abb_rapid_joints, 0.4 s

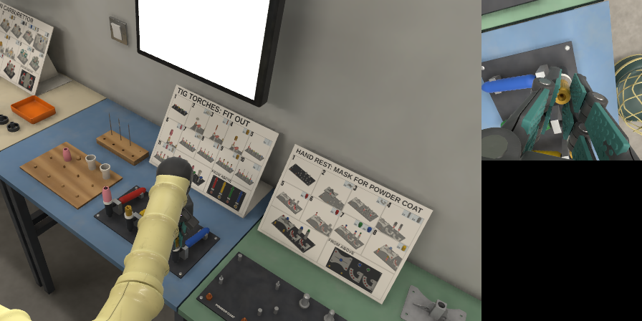R joints 165 79 20 117 -78 -89 150, 565 -518 119, 0 -1 -100, -87 49 0, 14. Torso joints 551. Base. Camera 21 -1010 1026, 66 39 -64, 57 -81 10
MoveAbsJ [165.2,78.5,19.7,117.2,-78.3,-89.2,149.9], vmax, fine, tool0;
g_MoveTo 14.0;
Set_torso [551.4];
Set_base [0.0,0.0,0.0];

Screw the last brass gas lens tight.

MoveAbsJ [165.3,78.5,19.7,117.2,-78.2,-89.2,150.2], vmax, fine, tool0;
g_MoveTo 24.2;
